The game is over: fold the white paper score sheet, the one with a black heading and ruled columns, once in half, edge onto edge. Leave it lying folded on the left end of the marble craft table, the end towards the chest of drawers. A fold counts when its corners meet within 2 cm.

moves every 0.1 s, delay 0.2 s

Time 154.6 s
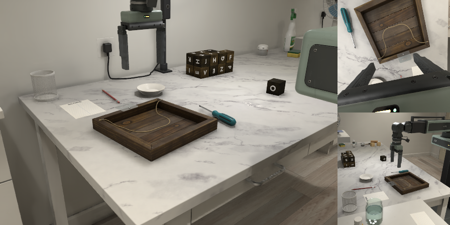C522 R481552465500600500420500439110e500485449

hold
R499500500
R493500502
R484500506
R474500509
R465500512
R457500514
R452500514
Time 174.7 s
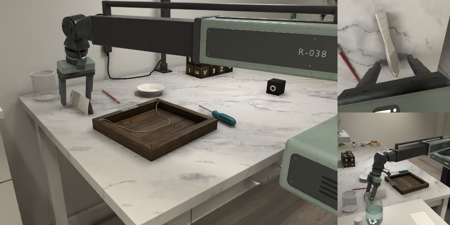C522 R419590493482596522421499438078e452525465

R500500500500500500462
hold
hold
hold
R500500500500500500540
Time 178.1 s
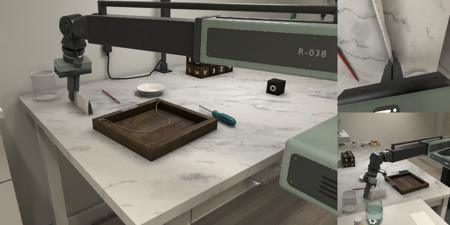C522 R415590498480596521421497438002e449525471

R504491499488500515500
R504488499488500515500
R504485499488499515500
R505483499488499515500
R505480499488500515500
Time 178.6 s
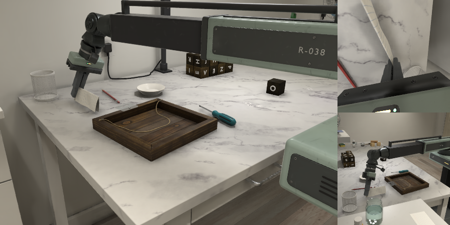C522 R417586498457590503426467442002e465525480

R504478498489500514500
R503479498491500512500
R502483499493500509500
R501489500495500505500
hold
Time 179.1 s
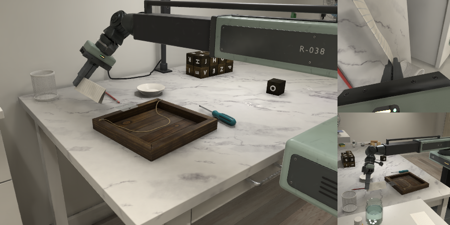C522 R419576497435575486439438451002e480526489

hold
hold
hold
R500502500
R500508500e500508500
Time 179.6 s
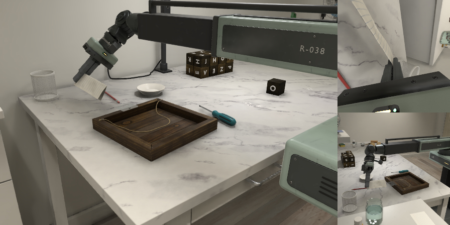C522 R420573497432571482442433454002e482526491

R500517500e500516500
R500524500e499522499
R500527500e498523499
R501526500e498522499
R500523500e500522500
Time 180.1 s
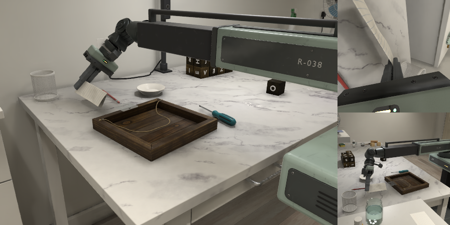C522 R420581497433572483441433454002e482532491

R500516500e502519500
R500507500e502509500
hold
hold
hold
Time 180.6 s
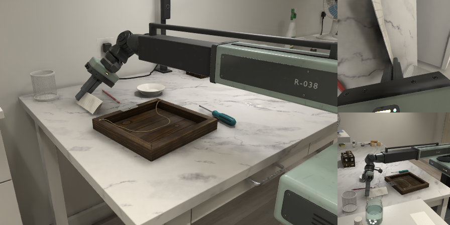C522 R420590497432571482442433454002e482542491

R500499500500500501530
R500494500498500503500
R501490500496500505500
R501492500
R499497500
R496499504
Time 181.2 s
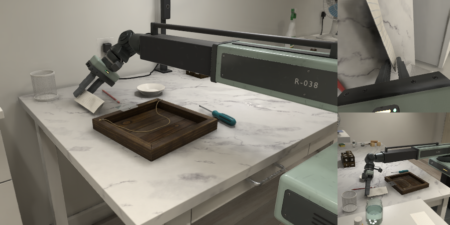C522 R420587497429568481444430456032e484542492

R492500509
R489500513
R489499514
R493499509
R498499503500500500500
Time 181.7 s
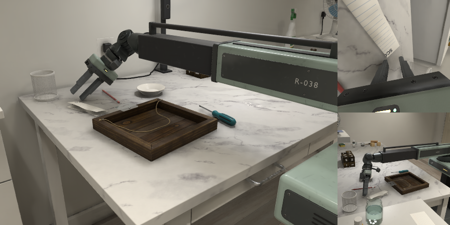C522 R417587500429567480445429457032e481542496

hold
hold
hold
R500495500e500496500
R500488500e500489500
R500480499e500482500
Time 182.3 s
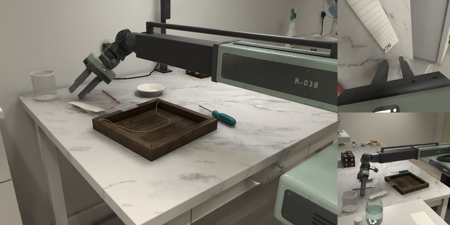C522 R415587503429567480445429457032e480542498

R500474499e502478500
R500470500e503478501
R500472500e502478501
R500473500e501478501
R500474500e501478501
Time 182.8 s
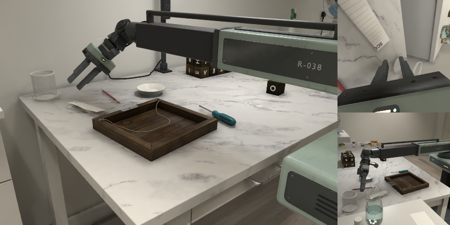C522 R415576503428566479446428457032e480532498

R500476500e500479501
R500478500e499478500
R500483500e497480500
R500491500
R500498500500500500500
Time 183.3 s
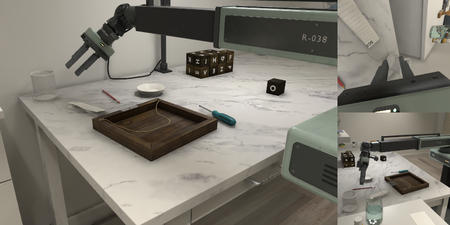C522 R415564503428566480446428457032e480519498

hold
hold
hold
hold
hold
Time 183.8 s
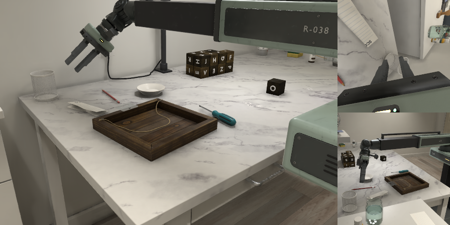C522 R415562503429567480445428457032e480517498

hold
hold
hold
hold
hold
